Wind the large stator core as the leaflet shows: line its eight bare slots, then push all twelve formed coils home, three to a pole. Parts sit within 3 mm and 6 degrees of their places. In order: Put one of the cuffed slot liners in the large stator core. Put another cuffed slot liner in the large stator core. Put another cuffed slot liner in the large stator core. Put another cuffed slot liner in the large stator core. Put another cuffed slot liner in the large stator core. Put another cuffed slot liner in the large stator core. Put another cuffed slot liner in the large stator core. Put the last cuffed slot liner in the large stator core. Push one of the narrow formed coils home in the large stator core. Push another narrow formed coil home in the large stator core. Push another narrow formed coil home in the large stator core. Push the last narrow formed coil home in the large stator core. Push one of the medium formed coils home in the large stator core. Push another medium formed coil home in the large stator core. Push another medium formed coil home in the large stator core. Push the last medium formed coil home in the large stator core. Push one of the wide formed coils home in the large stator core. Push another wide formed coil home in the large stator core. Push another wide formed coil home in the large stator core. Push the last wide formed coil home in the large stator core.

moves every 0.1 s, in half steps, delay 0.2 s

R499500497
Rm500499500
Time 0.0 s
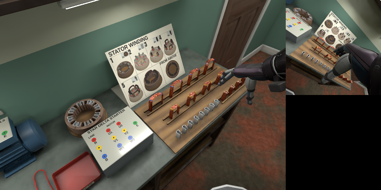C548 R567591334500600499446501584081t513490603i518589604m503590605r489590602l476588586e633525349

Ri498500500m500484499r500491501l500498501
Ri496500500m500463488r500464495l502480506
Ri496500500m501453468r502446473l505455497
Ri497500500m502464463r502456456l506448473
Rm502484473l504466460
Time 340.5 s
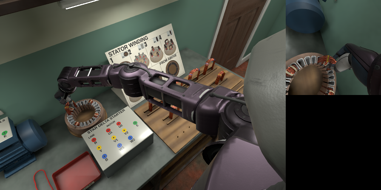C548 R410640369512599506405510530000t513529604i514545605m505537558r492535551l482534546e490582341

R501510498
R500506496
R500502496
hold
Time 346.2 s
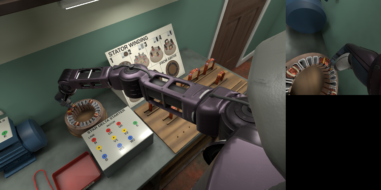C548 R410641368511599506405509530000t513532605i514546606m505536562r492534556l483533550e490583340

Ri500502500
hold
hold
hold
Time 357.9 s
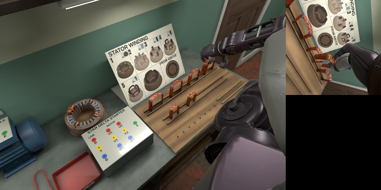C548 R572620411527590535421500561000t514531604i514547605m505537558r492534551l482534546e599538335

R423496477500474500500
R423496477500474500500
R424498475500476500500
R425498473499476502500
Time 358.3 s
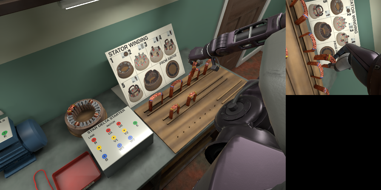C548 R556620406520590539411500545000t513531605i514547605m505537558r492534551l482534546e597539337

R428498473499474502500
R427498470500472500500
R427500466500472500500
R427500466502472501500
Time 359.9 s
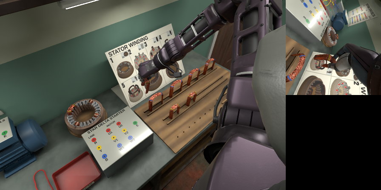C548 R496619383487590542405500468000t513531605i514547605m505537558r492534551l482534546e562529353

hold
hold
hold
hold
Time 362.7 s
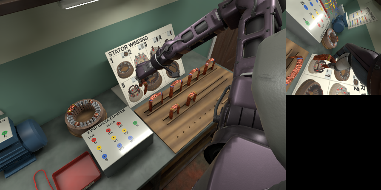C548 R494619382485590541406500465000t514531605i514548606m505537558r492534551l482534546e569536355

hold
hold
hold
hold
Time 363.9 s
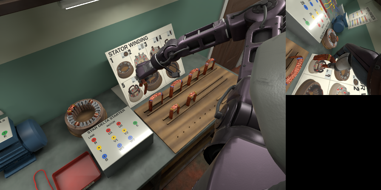C548 R494619382485590541406500466000t514531605i514548606m505537558r492534551l482534546e578548355

Re513530498
Re510526499
Re510524499
Re507520500
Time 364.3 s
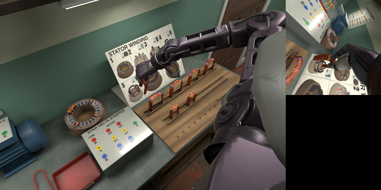C548 R494619382485590541406500466000t514531605i514548606m505537558r492534551l482534546e581556355

hold
Re505518499
R490498494500496500500
R472498488500488500500
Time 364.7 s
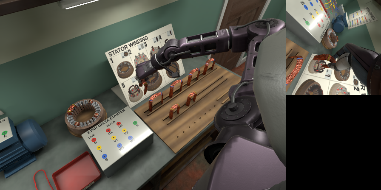C548 R494619382485590541406500466000t514531605i514548606m505537558r492534551l482534546e582560355

R454500479500482500500
R438502472500476500500
R428502468500472500500
R425502469500470500500
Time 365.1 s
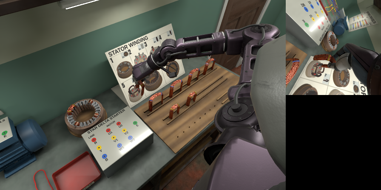C548 R489619380482590540409500459000t514531605i514548606m505537558r492534551l482534546e579565356

R427502470500470500500
R430500469500472500500
R431498468500472500500e433522514
R431498468500472500500
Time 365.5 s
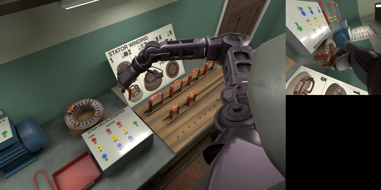C548 R475620374475590536418500442000t514531605i514548606m505537558r492534551l482534546e567574361

R431498468500470500500
R432502466499470502500
R431502468499472502500
R429502467500474500500
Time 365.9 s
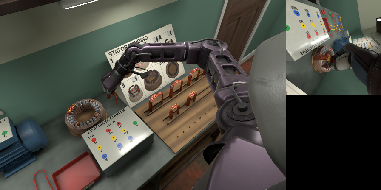C548 R458620367468590528434500425000t514531605i514548606m505537558r492534551l482534546e551579364

R431504468501478498500
R431506468501482498500
R432508469499484497500
R432508466499484497500
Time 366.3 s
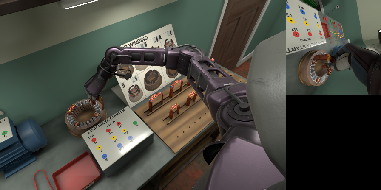C548 R443621360463591521450500413000t514531605i514548606m505537558r492534551l482534546e534584362

R433512464502484497500
R435512465502484497500
R444518469501486498500
R456524476501490498500
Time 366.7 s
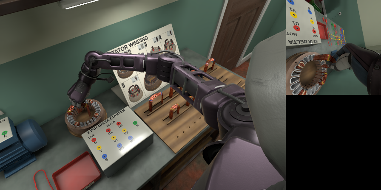C548 R430623354463591516460500408000t514531605i514548606m505537558r492534551l482534546e516586357

R473528486
R490528494500498500500
R499522497
hold
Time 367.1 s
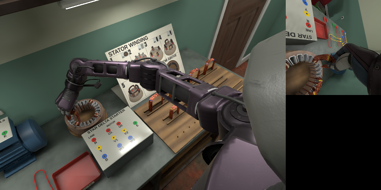C548 R418629349464592513468501405000t514531605i514548606m505537558r492534551l482534546e504587350

hold
hold
hold
hold
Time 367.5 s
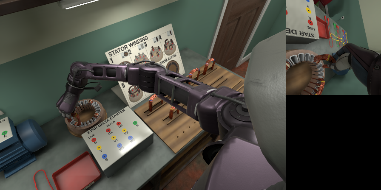C548 R418632349464592513469501405000t514531605i514548606m505537558r492534551l482534546e503588350

hold
R502498497
hold
hold
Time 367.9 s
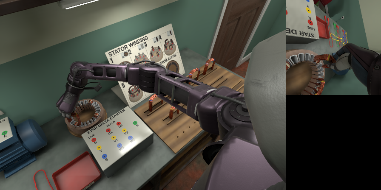C548 R418632349464592513469501405000t514531605i514548606m505537558r492534551l482534546e503588350

hold
hold
hold
hold
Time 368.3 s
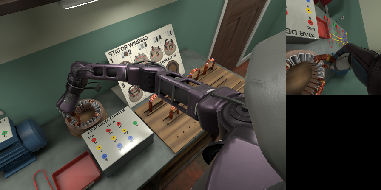C548 R418632349464592513469501405000t514531605i514548606m505537558r492534551l482534546e503588350

hold
hold
hold
hold
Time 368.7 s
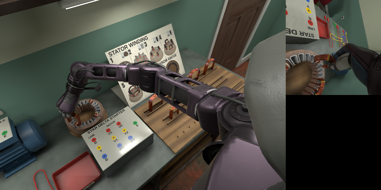C548 R418632349464592513469501405000t514531605i514548606m505537558r492534551l482534546e503588350

R501498498501500498500
R499498497504500493500
R498498496506500487500
R497500493507502485500
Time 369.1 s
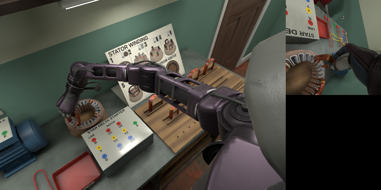C548 R418632349464592513469501405000t514531605i514548606m505537558r492534551l482534546e503588350

R499500495507502488500
R499500497505500491500
R501504498
hold
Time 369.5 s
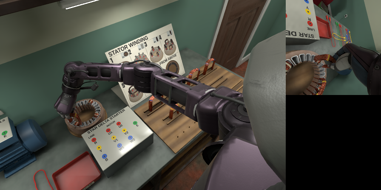C548 R418632348473595517468508406000t514531605i514548606m505537558r492534551l482534546e499586348

hold
hold
hold
hold
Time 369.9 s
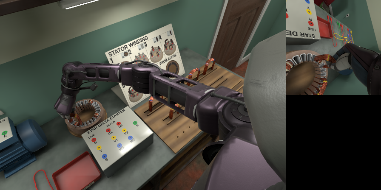C548 R418633349474595518469510405000t514531605i514548606m505537558r492534551l482534546e498585347

hold
hold
hold
hold
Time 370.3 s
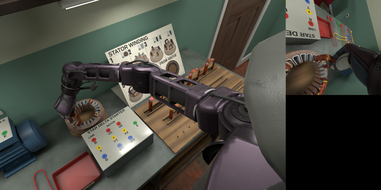C548 R418633349474595518469510405000t514531605i514548606m505537558r492534551l482534546e498585347

R502498497
R505498496
R507498497
R504500498
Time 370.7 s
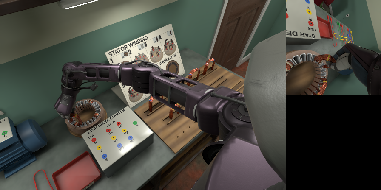C548 R418633349474595518469510405000t514531605i514548606m505537558r492534551l482534546e498585347

hold
R500502496
R502504497
R501504498
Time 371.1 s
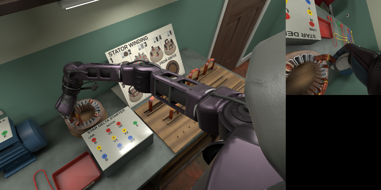C548 R418633349474595518469510405000t514531605i514548606m505537558r492534551l482534546e499586347

R501502498
R500500496
R500502496
R499504497
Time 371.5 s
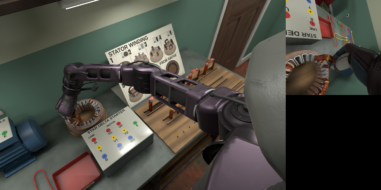C548 R418634349474595518469510405000t514531605i514548606m505537558r492534551l482534546e499586347

R499504497
R499504497499500497500
R501504498
hold
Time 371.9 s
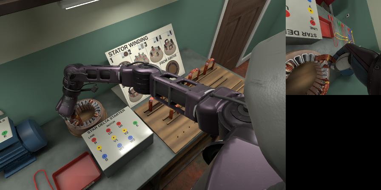C548 R418636348474595518469510405000t514531605i514548606m505537558r492534551l482534546e498587347

hold
hold
hold
hold
hold
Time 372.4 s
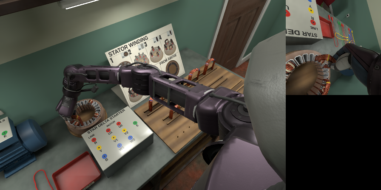C548 R418636349475595518469510405000t514531605i514548606m505537558r492534551l482534546e497587346

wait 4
R501498498
R501500498
hold
R499504497501500498500
R499508497499500497500
R499508497499500497500
R502508497
